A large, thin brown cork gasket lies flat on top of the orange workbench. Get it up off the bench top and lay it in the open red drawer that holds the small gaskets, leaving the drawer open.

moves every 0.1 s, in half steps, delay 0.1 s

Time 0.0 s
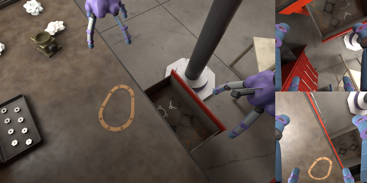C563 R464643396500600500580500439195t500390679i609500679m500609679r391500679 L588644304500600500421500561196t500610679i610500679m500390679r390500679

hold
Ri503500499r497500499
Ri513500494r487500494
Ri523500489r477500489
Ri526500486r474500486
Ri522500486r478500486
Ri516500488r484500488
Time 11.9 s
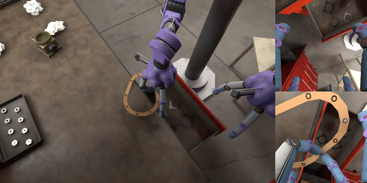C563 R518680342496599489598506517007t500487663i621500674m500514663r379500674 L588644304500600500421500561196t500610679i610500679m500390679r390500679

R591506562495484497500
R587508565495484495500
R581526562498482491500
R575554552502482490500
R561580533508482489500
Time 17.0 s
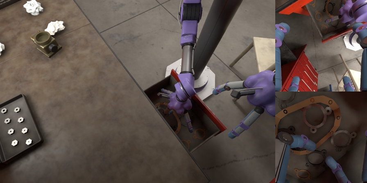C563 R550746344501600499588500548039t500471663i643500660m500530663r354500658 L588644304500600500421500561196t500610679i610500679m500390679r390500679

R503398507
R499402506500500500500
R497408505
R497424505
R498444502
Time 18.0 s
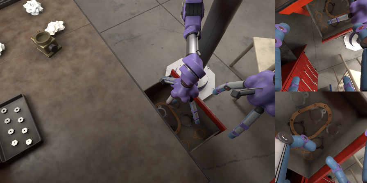C563 R550717346500600499588500548039t500471663i643500660m500530663r354500658 L588644304500600500421500561196t500610679i610500679m500390679r390500679

hold
hold
hold
hold
hold
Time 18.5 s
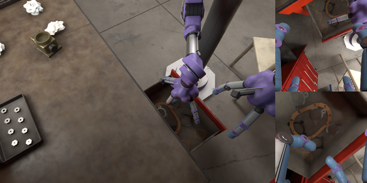C563 R550717346501600499588500548039t500471663i643500660m500530663r354500658 L588644304500600500421500561196t500610679i610500679m500390679r390500679

hold
hold
hold
hold
hold
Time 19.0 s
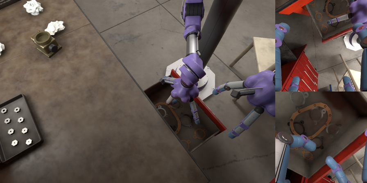C563 R550717346501600499588500548039t500471663i643500660m500530663r354500658 L588644304500600500421500561196t500610679i610500679m500390679r390500679

done
